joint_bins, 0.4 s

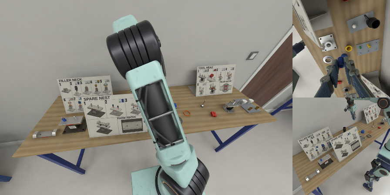R joints -33 31 -36 71 -2 84 95, 561 4 353, -2 -34 -94, 100 -6 0, 16. Torso joints 435. Base. Head -12 43. Camera 1 118 696, 72 -15 -68, -20 -98 0

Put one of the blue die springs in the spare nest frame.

128 128 128 128 128 128 128 15 128 125 157 128 128 128
